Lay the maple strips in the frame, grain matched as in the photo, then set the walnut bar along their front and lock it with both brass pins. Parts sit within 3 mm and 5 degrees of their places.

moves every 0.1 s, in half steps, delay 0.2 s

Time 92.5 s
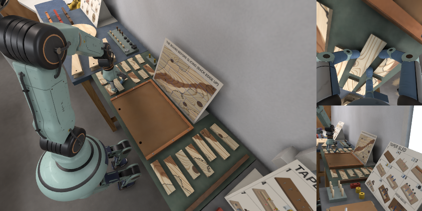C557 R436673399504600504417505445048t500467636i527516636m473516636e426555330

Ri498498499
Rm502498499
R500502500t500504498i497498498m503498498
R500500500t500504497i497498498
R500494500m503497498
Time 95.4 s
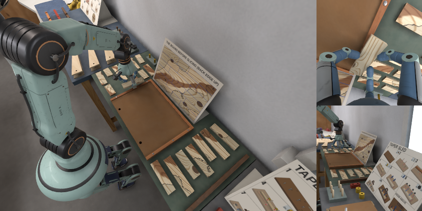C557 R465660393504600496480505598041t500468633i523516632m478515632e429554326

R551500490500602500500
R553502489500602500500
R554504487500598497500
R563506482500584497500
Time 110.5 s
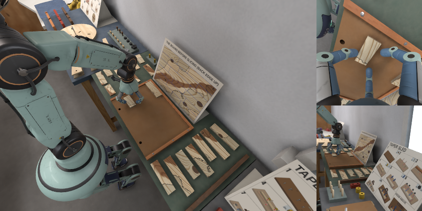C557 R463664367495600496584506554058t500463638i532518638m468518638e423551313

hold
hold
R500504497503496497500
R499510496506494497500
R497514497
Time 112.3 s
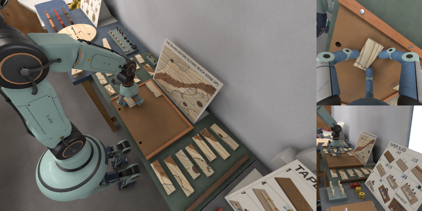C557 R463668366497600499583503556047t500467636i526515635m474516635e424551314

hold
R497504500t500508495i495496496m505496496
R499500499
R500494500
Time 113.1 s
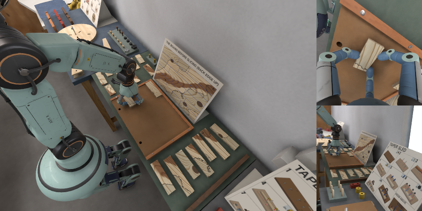C557 R462666366496600499583504556043t500468633i523516632m476515632e423551313

R500476500
R500486500i499495499m501495499
hold
hold
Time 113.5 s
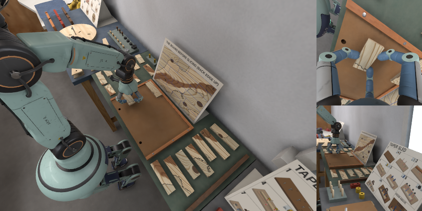C557 R462662366496600499583504556043t500468633i523515632m476515632e421550310

hold
R513496499
R528494498
R557494496
R581498492
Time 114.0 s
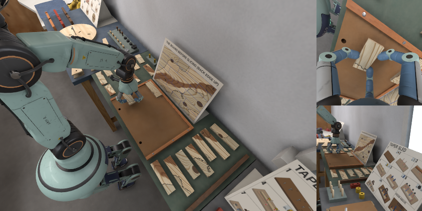C557 R464661366496600499583504556043t500468633i524515632m476515632e422550311

R605500491
R619500489500500500500
R620506490500502500500
R606512493
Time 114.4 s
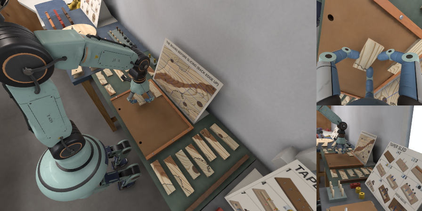C557 R483661365496600499583504556043t500468633i524515632m476515632e431553319

R577520493
R545524495
R520520498
R506514500
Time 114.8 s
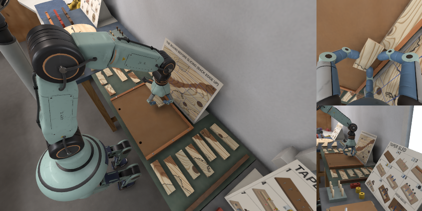C557 R503664363495600499583505556043t500468633i524515632m476515632e442559324

R500512500i500495499m500495499
R499510501
R499510501
R497508503
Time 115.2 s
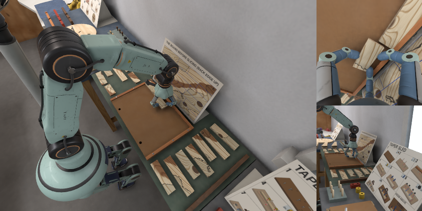C557 R505667363496600499583504556043t500468633i524515632m476515632e444559325

R497506506
R496504507
hold
R499502501
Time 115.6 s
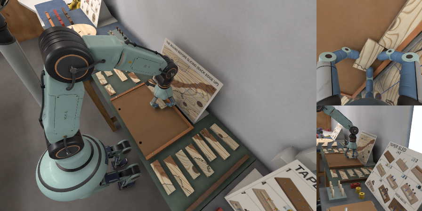C557 R504669364496600499583504556043t500468633i524515632m476515632e444560326

hold
R499502501
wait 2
R499500501500500500500t500504499i500498500m501498500
R499498501501500499500t500501500i501500500m501500500
R499494501503500497500t500498503i502501500m498501500
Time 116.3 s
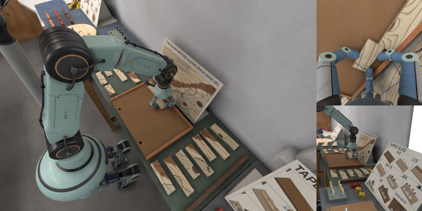C557 R504669364496600500583503556044t500467633i523515632m475515633e444560325

R499488501503500494500t500496505i504502501m496502501
R497486503506500489500t500494507i508504506m492503506
R496488504509500483500t500498503i507503506
R497492503510500482500t500501499
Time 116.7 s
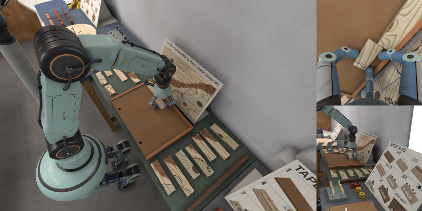C557 R504666364503600503583496556055t500462639i528518636m470517636e441558324

R501494504509500486500t500501498
R511498509t500501498
R518500513i501499500
R524500516t500500501
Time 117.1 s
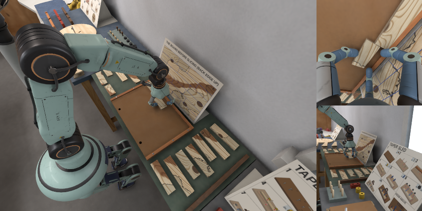C557 R505665366511599508582487555058t500464638i532519638m467519639e437556321

R525500518t500499501
R517500512
R506500503
R496496496
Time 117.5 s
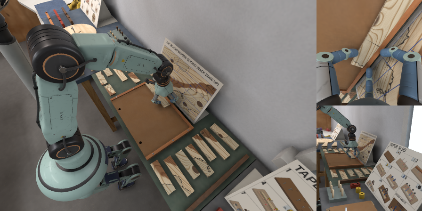C557 R509665369510599508582487555059t500462639i532518638m467519639e440558323

R493490493
R499478484499500501500t500501500
R511470471499504501500
R530474441499520501500
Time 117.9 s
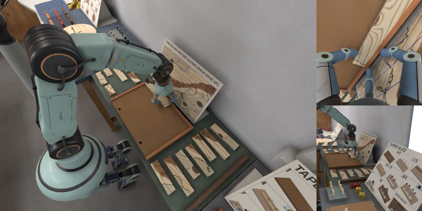C557 R508663367510599508582487555059t500463639i532518638m467519639e439557322

R542484416499542501500
R543494412499568501500
R540498418497590503500
R536500425498598504500
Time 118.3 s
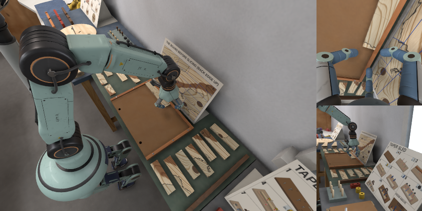C557 R516659351511599504595489528058t500463639i532518638m467519639e439556319

R533500427500600506500
R531500429500602506500
R531502429501602504500
R531502431500602503500
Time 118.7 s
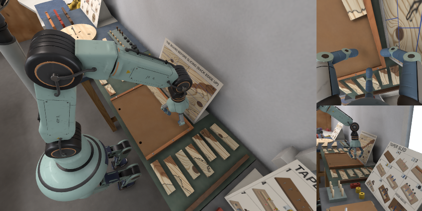C557 R524659333506600498585494447058t500463639i532518638m467519639e444558317

R533500433500602503500
R536500436503602503500
R538500442504602502500
R542502446503602500500
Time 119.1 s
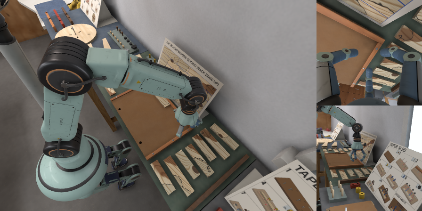C557 R531659319501600498525498403058t500463639i532518638m467519639e450561315

R546502453503600500500
R552500462503600500500
R560500470501600499500
R577502485502592496500
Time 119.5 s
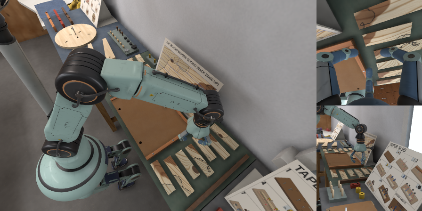C557 R540659310499600501460500408058t500463639i532518638m467519639e459566311

R591508494502578496500
R584524498501548499500
R567538497501520499500
R538540500
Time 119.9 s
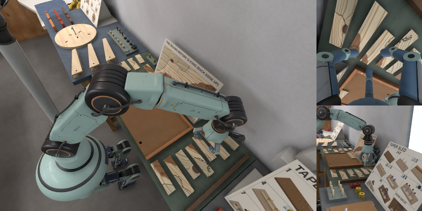C557 R560662308501600502417502445058t500463639i532518638m467519639e473577309

R513534499
R501520501499498499500
hold
hold
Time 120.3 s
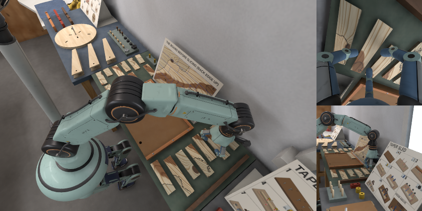C557 R563668308501600502416502445058t500463639i532518638m467519639e478583309

hold
hold
R500504500499500499500
R500510500497498497500
R500514500
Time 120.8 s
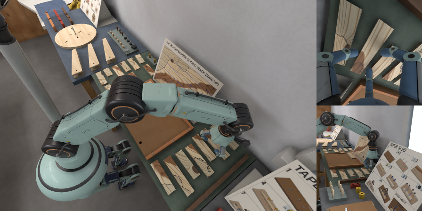C557 R563669308502600501417502445058t500463639i532518638m467519639e478583309

R500514500
R500512500
R500508500
R500504500
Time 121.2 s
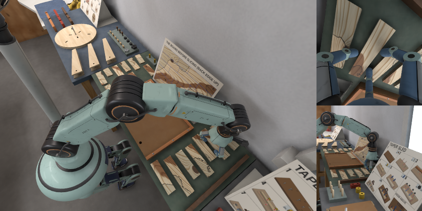C557 R563671308503600501417503444058t500463639i532518638m467519639e478583309

Rm501500500
R500502500
hold
Rt500502498i494497494m506497494
R500504500t500510496i498500500m501500500
R500508500t500504499i496498499m504498499
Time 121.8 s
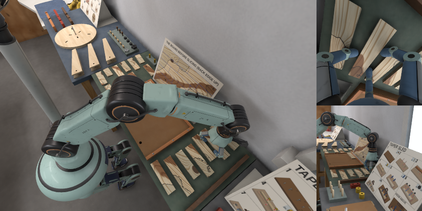C557 R563672308503600501417503444056t500464638i531518637m469518638e478583310

R500508500t500504498i495497499m505497499
R500508500
hold
R500506500t500504498m502498499
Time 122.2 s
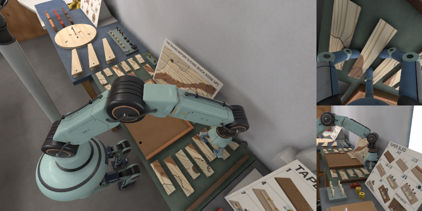C557 R563673308503600501417503444047t500467636i526516635m473516635e478584310

Rt500504498i497498498m503497498
hold
Rt500505497i495496496m506496496
R501500499t500507496m505496496
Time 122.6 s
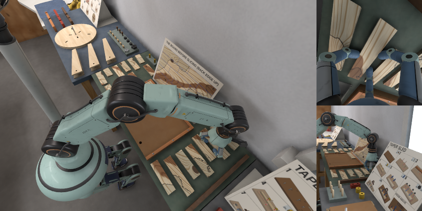C557 R563673308503600501417503444045t500467635i524516634m475515634e479584310

R501496499
R499490499
R499482501i498496498m501496499
R500476500
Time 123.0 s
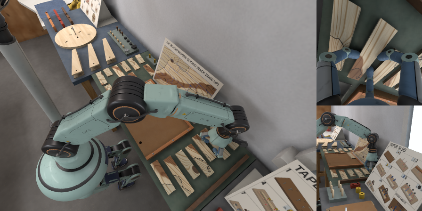C557 R563672308503600501417503444042t500468634i523516632m478515632e478583309

R500474500
R500476500
R500484500i499495498
hold
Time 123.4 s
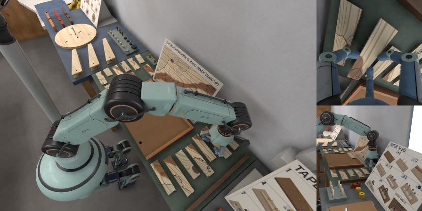C557 R563667308503600501417503444042t500468633i523516632m477515632e477582309

hold
hold
R494488500
R486476500500498500500
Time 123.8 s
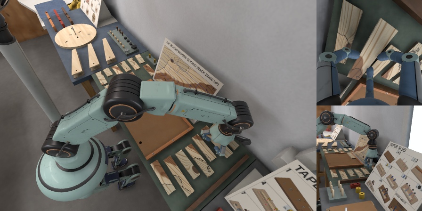C557 R563666308503600501417503444042t500468633i523515632m477515632e477582309

R462472500501482501500
R439476500501460501500
R438484498501432501500t500507497i500495499m500495499
R448492497501410501500
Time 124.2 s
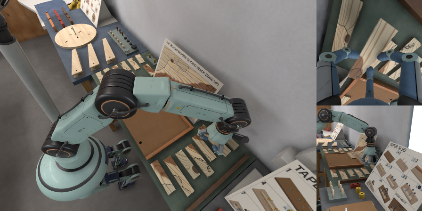C557 R553661308503600502431503428042t500468633i523515632m477515632e470575310

R456500500503400503500
R459500503501398504500
R462500509500398503500
R463500516500398503500
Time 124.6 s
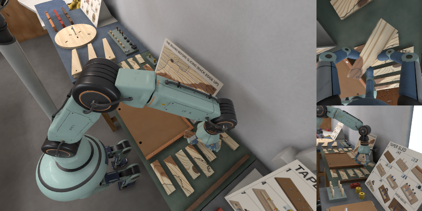C557 R544661308499600503497502400042t500468633i523515632m477515632e463569310

R463500522500398503500
R465498527500398503500
R467500535499398501500
R469500537499400501500
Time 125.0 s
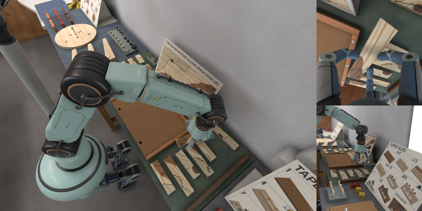C557 R536661313497600500568502426042t500468633i523515632m477515632e458565312

R471500542499398501500
R472500546499398501500
R473500550497398500500
R473500553497402500500
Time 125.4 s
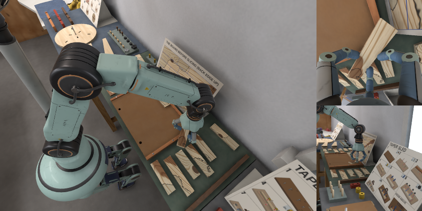C557 R530661321498600496599501484042t500468633i523515632m477515632e453562315

R469502557500408500500
R466504563500422500500
R469512554500452500500
R476518542
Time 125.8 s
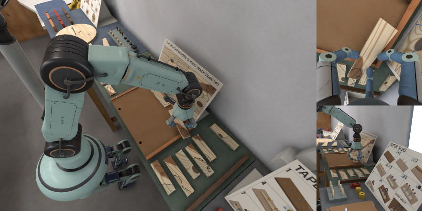C557 R524661333502600495587501549042t500468633i523515632m477515632e447559318

R490516521501498501500
R496514507
R500512500
R500510500
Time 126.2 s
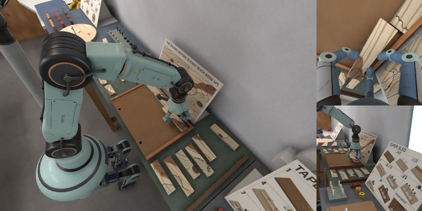C557 R520665339502600495583501556042t500468633i523515632m477515632e447560320

R499508501
R497508503
R497506506
R496504507
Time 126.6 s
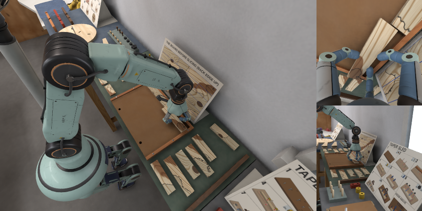C557 R520667339502600495583501556042t500468633i523515632m477515632e447560320

hold
R497502503501500501500
R500506503507500504500
R500510503510500507500
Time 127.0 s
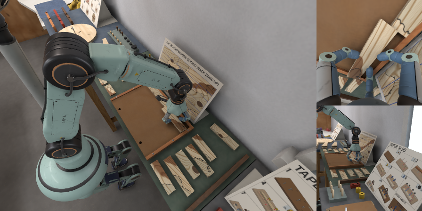C557 R520667340502600495583501556042t500468633i522515632m476515632e447560320

R499508501507500504500
hold
hold
hold
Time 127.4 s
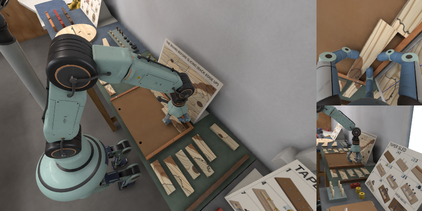C557 R520669340499600500583501556042t500468633i522515632m476515632e449561320

hold
R499500501t500504499i501497500m500498500
R499496501501500499500t500500501i499500500m501500500
R499492501t500498503i502501500m498501500
R499490501502500496500t500496505i504502501m496502501
R500488500504500490500t500493506i509504506m492504506
R499488499509500486500t500497503i508503506m493503506
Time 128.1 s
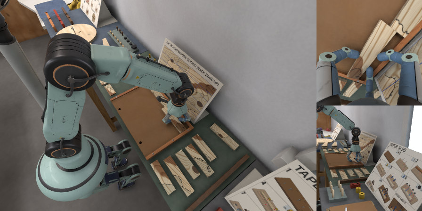C557 R520667340500600501583499556046t500466636i524516632m475516632e447560319

R500490500510500485500
R504494502507500487500t500500501i503500502
R513498507504500493500t500500499
R520500512t500501499
